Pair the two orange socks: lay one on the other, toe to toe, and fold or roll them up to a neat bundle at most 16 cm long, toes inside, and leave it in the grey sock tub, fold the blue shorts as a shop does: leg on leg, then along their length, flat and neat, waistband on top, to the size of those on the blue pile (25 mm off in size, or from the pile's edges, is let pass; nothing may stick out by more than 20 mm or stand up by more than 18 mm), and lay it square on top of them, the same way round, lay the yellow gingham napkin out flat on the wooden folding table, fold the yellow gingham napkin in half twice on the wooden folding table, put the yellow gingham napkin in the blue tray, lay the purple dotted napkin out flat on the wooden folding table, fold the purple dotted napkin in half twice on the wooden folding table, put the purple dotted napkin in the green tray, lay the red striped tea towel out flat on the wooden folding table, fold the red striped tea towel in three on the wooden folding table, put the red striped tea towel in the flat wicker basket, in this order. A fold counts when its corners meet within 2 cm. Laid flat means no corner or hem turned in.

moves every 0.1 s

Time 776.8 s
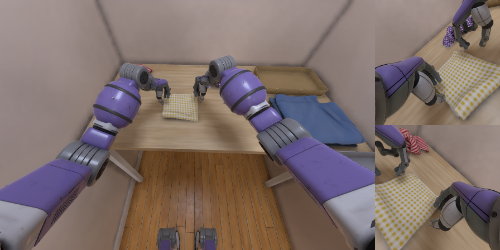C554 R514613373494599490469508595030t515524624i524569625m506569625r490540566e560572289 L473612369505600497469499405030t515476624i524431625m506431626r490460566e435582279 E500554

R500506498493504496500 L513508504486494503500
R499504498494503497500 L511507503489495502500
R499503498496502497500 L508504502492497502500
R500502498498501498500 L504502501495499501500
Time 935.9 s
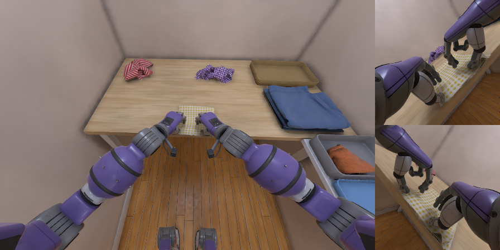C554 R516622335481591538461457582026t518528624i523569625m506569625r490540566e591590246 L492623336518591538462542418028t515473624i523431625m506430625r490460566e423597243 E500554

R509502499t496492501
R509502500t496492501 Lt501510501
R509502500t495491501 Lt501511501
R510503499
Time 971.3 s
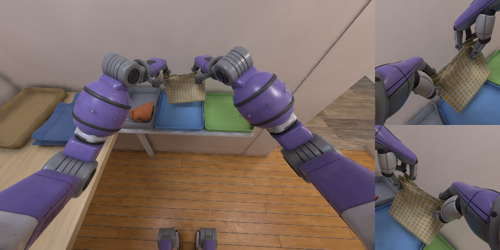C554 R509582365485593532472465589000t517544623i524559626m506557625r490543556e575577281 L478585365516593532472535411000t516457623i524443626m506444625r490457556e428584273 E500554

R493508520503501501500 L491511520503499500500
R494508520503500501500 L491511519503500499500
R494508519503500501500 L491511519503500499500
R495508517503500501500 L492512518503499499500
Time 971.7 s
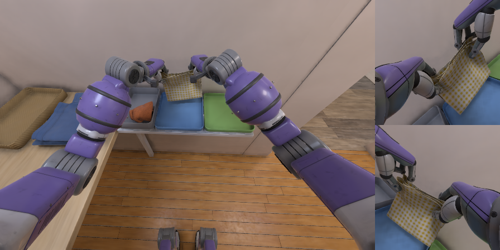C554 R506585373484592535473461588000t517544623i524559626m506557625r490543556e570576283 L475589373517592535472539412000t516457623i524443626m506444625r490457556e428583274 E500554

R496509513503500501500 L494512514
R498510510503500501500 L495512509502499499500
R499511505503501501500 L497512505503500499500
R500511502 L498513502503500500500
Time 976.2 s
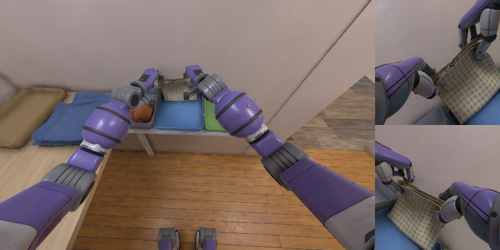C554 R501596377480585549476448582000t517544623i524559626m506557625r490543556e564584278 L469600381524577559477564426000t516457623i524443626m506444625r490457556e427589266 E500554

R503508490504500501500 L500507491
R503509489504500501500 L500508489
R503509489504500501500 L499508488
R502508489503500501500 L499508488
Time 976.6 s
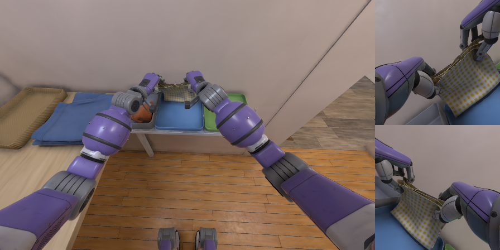C554 R501599373479582553476443579000t517544623i524559626m506557625r490543556e566588272 L470602377524577559477564427000t516457623i524443626m506444625r490457556e427592261 E500554

R502509489502500501500 L499508489
R502508489502500501500 L500508489
R503508490 L500508489
R503508489502500500500 L499508489
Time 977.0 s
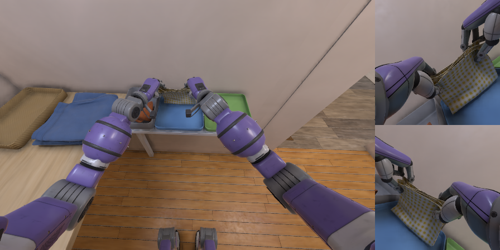C554 R502602368478580555477441577000t517544623i524559626m506557625r490543556e567592267 L470605372524577559477564427000t516457623i524443626m506444625r490457556e427594257 E500554

R502509489 L499508489
R502509490501500501500 L499508489
R502508490 L500509490
R502509490 L500509491499500501500
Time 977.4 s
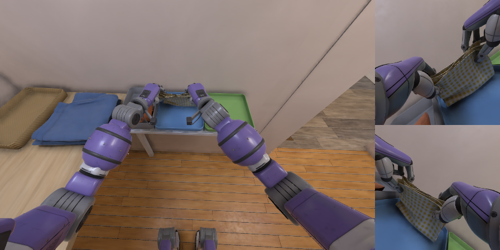C554 R503606364477579556477439576000t517544623i524559626m506557625r490543556e567594261 L471608367524577559477564427000t516457623i524443626m506444625r490457556e427596252 E500554

R502509491 L500510491498500501500
R502510491 L500510491498500501500
R502510491499500499500 L500509491498500501500
R502510491e504501493 L500509491498500501500
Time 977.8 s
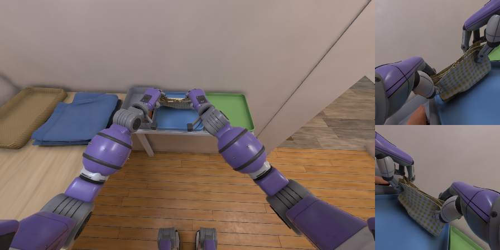C554 R503610360477580556477440576000t517544623i524559626m506557625r490543556e567596257 L471612363524579557476561425000t516457623i524443626m506444625r490457556e427597249 E500554

R502510491499500500500e504501494 L500509491498499500500
R502511491498500500500 L500510491497499501500
R501511492497500499500 L500510492497500501500
R501510493496500499500 L500509494497500501500
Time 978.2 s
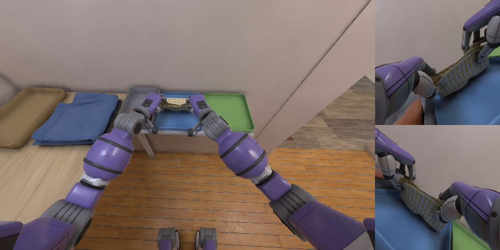C554 R504614357478581554476442578000t517544623i524559626m506557625r490543556e569597255 L472615360523581554476558422000t516457623i524443626m506444625r490457556e428598246 E500554

R501512493496500499500 L500510494496500502500
R502512494496500498500 L500509494495500502500
R502511494495500498500 L500509495495500501500
R501509495495500499500 L500508496496500501500
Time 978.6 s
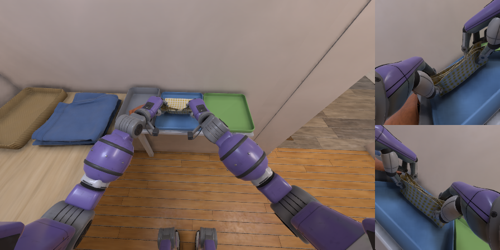C554 R504619354480585549475448581000t517544623i524559626m506557625r490543556e570597254 L472619357521585548474552419000t516457623i524443626m506444625r490457556e428598246 E500554

R501507497 L500506497497500501500
hold
R501502499499500500500
L499501500
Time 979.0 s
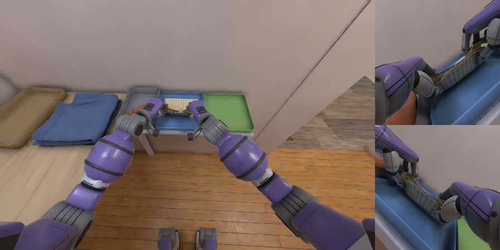C554 R504621353480586546475450583000t517544623i524559626m506557625r490543556e570597254 L472621356520586546474550417000t516457623i524443626m506444625r490457556e428598246 E500554

hold
R501500500
hold
R501501500497500499500t499510495i498493497m500495497 L499501500497500501500t500490496i499506498m499504498r500500501
R502502499491500499500t498494500i499504500m500507500r500498504 L498502499490500501500t499506500i500494500m500493500r500502504
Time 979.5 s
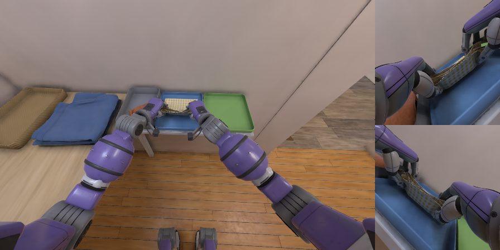C554 R504621352480587545475452584000t517544623i524559626m506557625r490543556e570597255 L472621356520587544474548417000t516457623i524443626m506444625r490457556e428598246 E500554

R502502498485500499500t498474502i500519500m500521501r500497507 L498502498486500502500t499525502i500481501m500478501r500501506
R502502498483500498500t498466502i500521500m500526501r500497509 L498502498484500502500t499533502i500475500m500475501r500502508
R501501497483499498500i500519499r500499506 L499502497483500502500i500480499m500481500r500501507
R501502497483500498500t499485499 L498503497483500502500t500515499i500490499r500501504
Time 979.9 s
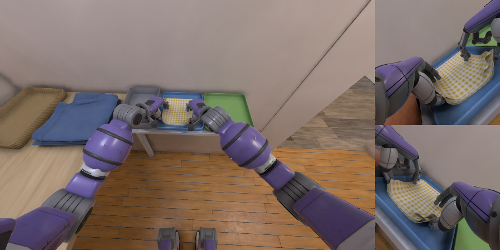C554 R505622351483596524474472592049t515517625i524580625m506582625r490540565e572592263 L472622354518595524473528408049t516483625i524419626m506419625r490459565e427596253 E500554

R501503498483500498500t499489499i500504500 L499503497483500502500t499511499
R501501498483500498500t499491499 L499501498483500502500t499510499m500499500
R501498498484500499500 L499498498484500502500
R500496498484501498500t500501500 L499497498484499503500t500499500
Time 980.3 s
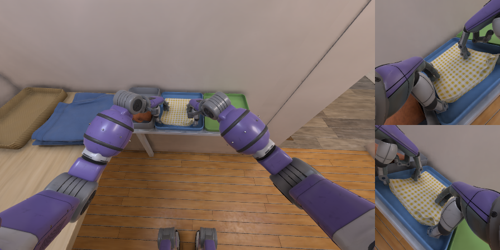C554 R506622349485599500474496596064t514506624i524584625m506584625r490540566e570588270 L471623352515599499473504404064t515494624i524416625m506416625r490460566e428592262 E500554

R500497498483501498500t501503501 L500497499484499503500
R501498498483501498500t501504501 L500498499483499502500t500497501
R501498499487501498500 L499498499486500502500
R500499499494500499500t500501500 L499499499493500501500t500499500
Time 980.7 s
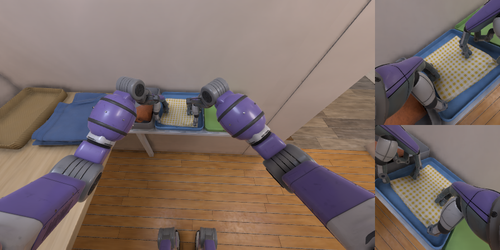C554 R506621347488597477475519595060t515509624i524584625m506584625r490540566e565584278 L470622351512597477474480406061t515492624i524416625m506416625r490460566e431586271 E500554

hold
hold
L500500500
hold
R500500500 L500499500
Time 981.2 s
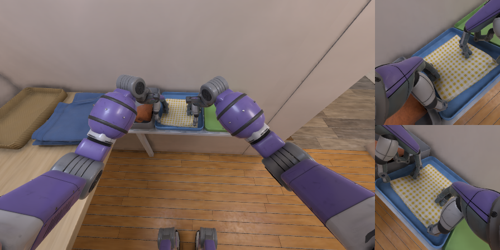C554 R506621347488596476475520595060t515509624i524584625m506584625r490540566e565583278 L470621350512596475474479406060t515491624i524416625m506416625r490460566e431586272 E500554

R500492500m500501501 L500492500
R500483500e504494506 L500483500501500500500
R501479499502500500500 L501478499503500500500
R503481497506500500500 L502481497506500500500
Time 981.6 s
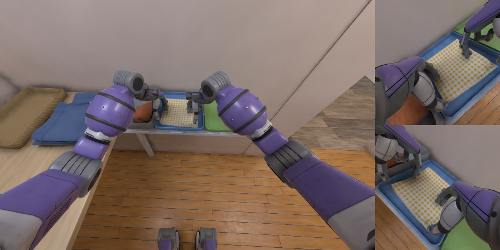C554 R506616346488597477475519595060t515509624i524584625m506585626r490540566e567582279 L471615350511597477474481405060t515491624i524416625m506416625r490460566e430585273 E500554

R504481496511499500500m500499499 L501483495511501500500
R506484494514499500500 L501485493514501499500
R506485492516499501500 L501484493516501499500
R507486492517498501500 L502485494516502499500
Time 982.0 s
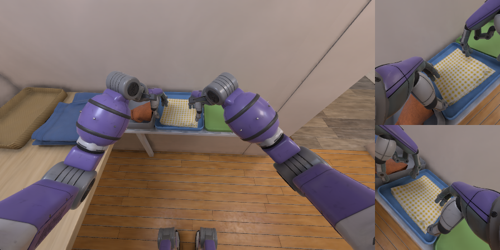C554 R508608345488599496474501597060t515509624i524584625m506584625r490540566e573584274 L471608348512599496473499404060t515491624i524416625m506416625r490460566e427589266 E500554

R507486492517498500500 L502485493517502499500
R506486492516499500500 L502486493516501499500
R504491495510499500500 L501491495511501499500
R502497498
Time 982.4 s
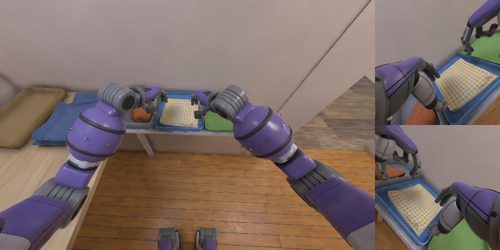C554 R511603343487598518472479594060t515509624i524584625m506584625r490540566e580586267 L472603347513598517471521407060t515491624i524416625m506416625r490460566e423592258 E500554

R500501500500500500500 L500501501500500500500
hold
L500500500
hold
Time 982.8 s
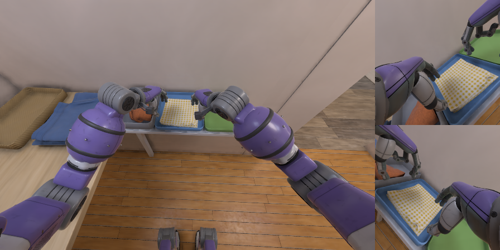C554 R511603342487598518472479594060t515509624i524584625m506584625r490540566e580586267 L472603347513598517471521407060t515491624i524416625m506416625r490460566e423592258 E500554

hold
R506497501500501500500t500495500i500505500m500505500 L498498500500499501500t500505500i500495500m500495500
R513494501 L495495499500498501500
R520492500500502499500 L492491497500497501500
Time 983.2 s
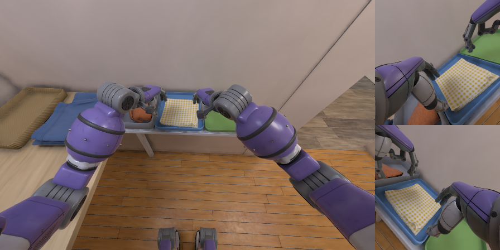C554 R514602343487598518473479594067t515506624i524588626m506588625r490540566e582586266 L471602347512598518472521406068t515494624i524412625m506412625r490460566e423592258 E500554

R525490500500504498500 L490490496500497501500
R528488500500504498500 L490489497501496501500
R528488500501503499500 L490489497500496502500
R529489499501504498500e521489494 L490488497500496502500
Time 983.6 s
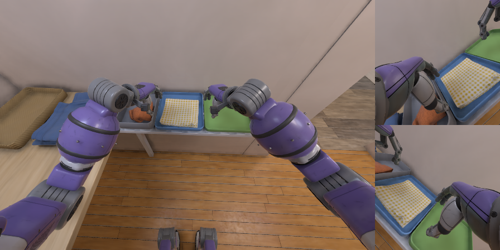C554 R525597343491598519477479595069t515505624i524589625m506589625r490540566e589583264 L467597345509598519477521405070t515496624i524411625m506411625r490460566e421591258 E500554

R529489499500504498500 L489488497500496502500
R530488500500504498500 L489488497500496502500
R528489500500503499500 L490489497500496501500
R529488500500504499500 L490488497501496501500
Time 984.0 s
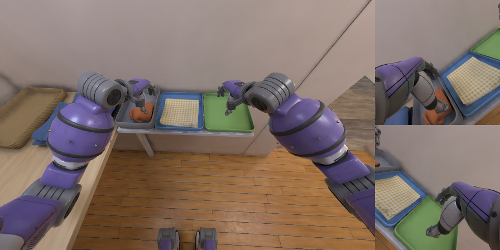C554 R538592343494598520482479596069t515505624i524589625m506589625r490540566e597578262 L462592344506598520482520404070t515496624i524411625m506411625r490460566e420590258 E500554

R527488500500504498500 L490489497501496502500
R522491500 L492491498500497502500
R516494500500502499500 L494494498500498501500
R509497500 L497496499
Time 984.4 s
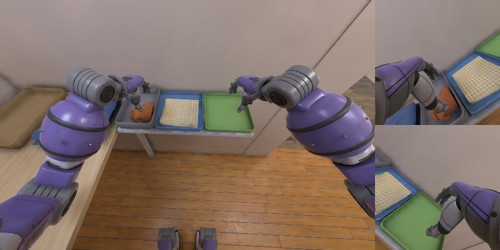C554 R547588343497598520486479597069t515505624i524589625m506589625r490540566e602574259 L458588343503598521486521403070t515496624i524411625m506411625r490460566e418589259 E500554

hold
hold
hold
B500500501
B501500506
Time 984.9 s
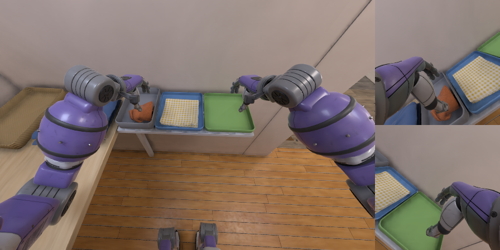C554 R548588343497598520486479597069t515505624i524589625m506589625r490540566e602574259 L458588343503598521486521403070t515496624i524411625m506411625r490460566e418589259 E500554

B502501513
B503501521
B504501527
B506501533
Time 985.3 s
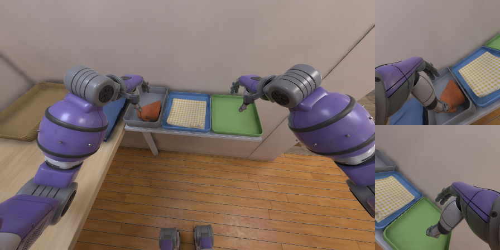C554 R548588343497598520486479597069t515505624i524589625m506589625r490540566e603574258 L458588343503598521486521403070t515496624i524411625m506411625r490460566e419589259 E500554

B507502540
B507503547
B508503552
B509503557
